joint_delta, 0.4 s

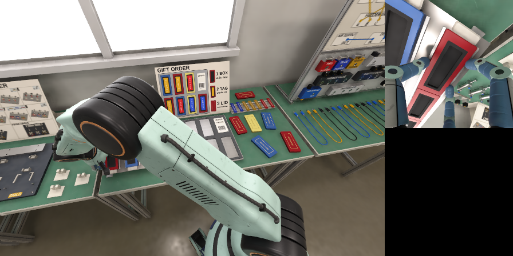R joints -36 42 87 -41 39 -1, 537 295 898, 37 -16 -92, 39 92 0, 68, tips 0 -46 146, 35 21 146, -33 21 146. Torso joints 280. Base. Head -34 51. Camera 36 168 1525, 53 -35 -77, -55 -83 0

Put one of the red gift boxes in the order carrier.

R496491502505507497474t500519497i489489498m513487496
